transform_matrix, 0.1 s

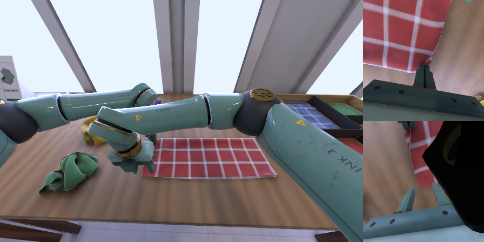R 423 127 40, 3 -7 -100, -1 -100 7, 46. L 564 122 16, -3 0 -100, 0 100 0, 2. Base. Head 0 42. Camera 229 0 431, 74 0 -67, 0 -100 0
right matrix: 1.000 -0.005 0.031 0.423 -0.003 -0.997 -0.072 0.127 0.031 0.072 -0.997 0.040; gripper: 0.046
left matrix: -1.000 0.002 -0.027 0.564 0.002 1.000 -0.001 0.122 0.027 -0.001 -1.000 0.016; gripper: 0.002
base: 0.000 0.000 0.000
head: 0.000 0.732

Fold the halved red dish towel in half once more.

right matrix: 1.000 -0.005 0.030 0.427 -0.003 -0.998 -0.063 0.125 0.030 0.063 -0.998 0.033
left matrix: -1.000 0.002 -0.028 0.566 0.002 1.000 -0.001 0.121 0.028 -0.001 -1.000 0.016; gripper: 0.000
head: 0.002 0.733
